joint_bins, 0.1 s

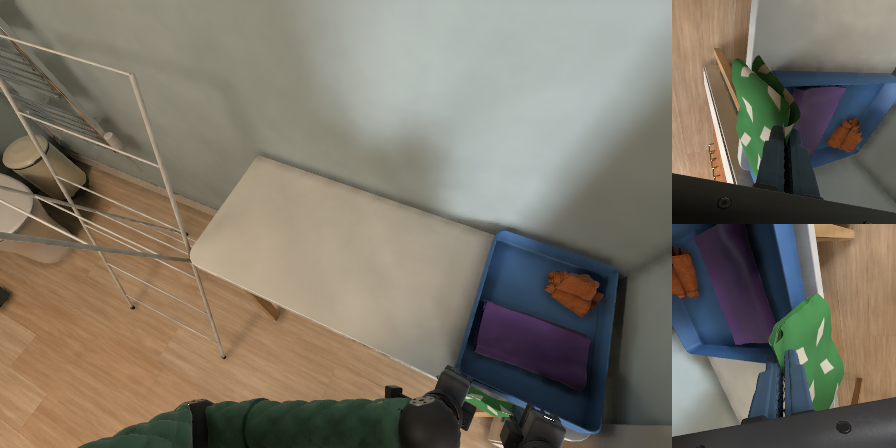R joints -18 24 -3 139 15 -87 -71, 492 -290 185, 50 5 -86, -87 0 -50, 4. L joints 11 7 -58 122 -5 -93 -35, 492 -177 181, 48 -24 -84, 87 0 50, 3. Torso joints 932. Base. Camera 368 -44 953, 41 27 -87, 43 -90 -8

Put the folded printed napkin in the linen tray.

126 130 133 127 132 130 126 0 129 125 126 125 126 128 129 1 128 128 128 128
